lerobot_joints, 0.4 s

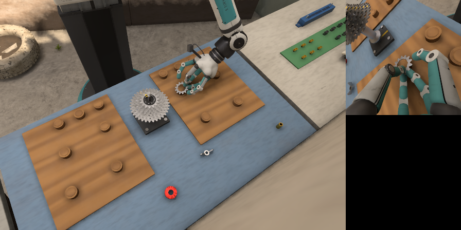R joints -51 69 77 -34 72 -25, 465 289 39, 10 -71 -70, -9 69 -72, 3, tips 0 -5 145, 43 -14 146, 7 10 148, -7 10 147, -43 -14 146. Torso joints 805. Base. Camera 942 21 770, -43 20 -88, 33 94 5
{"j1.pos": -50.8, "j2.pos": 69.5, "j3.pos": 77.0, "j4.pos": -33.5, "j5.pos": 71.9, "j6.pos": -24.9, "grip.pos": 2, "thumb_x.pos": 0.0, "thumb_y.pos": -4.6, "thumb_z.pos": 144.7, "index_x.pos": 42.5, "index_y.pos": -13.6, "index_z.pos": 146.4, "middle_x.pos": 7.3, "middle_y.pos": 10.3, "middle_z.pos": 147.7, "ring_x.pos": -6.9, "ring_y.pos": 9.9, "ring_z.pos": 147.5, "little_x.pos": -42.6, "little_y.pos": -14.2, "little_z.pos": 146.2, "t1.pos": 805.0, "forward.pos": 0.0, "left.pos": 0.0, "turn_left.pos": 0.0}

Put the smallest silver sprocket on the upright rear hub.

{"j1.pos": -50.5, "j2.pos": 68.3, "j3.pos": 78.2, "j4.pos": -33.7, "j5.pos": 71.8, "j6.pos": -25.1, "grip.pos": 0, "thumb_x.pos": 0.0, "thumb_y.pos": -2.6, "thumb_z.pos": 142.7, "index_x.pos": 42.7, "index_y.pos": -13.6, "index_z.pos": 146.4, "middle_x.pos": 6.3, "middle_y.pos": 6.3, "middle_z.pos": 146.7, "ring_x.pos": -4.9, "ring_y.pos": 4.9, "ring_z.pos": 144.5, "little_x.pos": -42.8, "little_y.pos": -14.3, "little_z.pos": 146.2, "t1.pos": 805.0, "forward.pos": -0.1, "left.pos": 0.0, "turn_left.pos": 0.0}
